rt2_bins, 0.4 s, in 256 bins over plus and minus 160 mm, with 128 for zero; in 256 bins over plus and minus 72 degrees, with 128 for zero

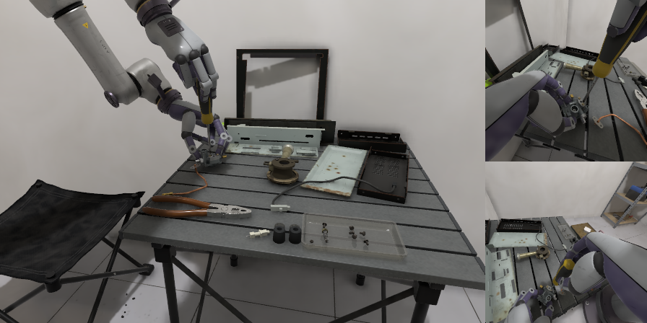R 568 24 182, 34 0 -94, -22 -97 -8, 19, tips 13 33 136, 24 69 138, 6 67 137, -11 28 71. L 601 62 23, -30 -55 -78, -88 48 0, 30, tips 17 -29 136, 24 -73 137, 5 -79 137, -11 -28 70. Camera 145 -487 320, 66 63 -40, 69 -72 -1

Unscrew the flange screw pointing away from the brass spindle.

0 127 128 123 128 128 128 246 128 128 128 128 128 128 128 128 128 128 128 128 128 128 128 128 128 128 218 128 128 128 128 128 128 128 128 128 128 128 128
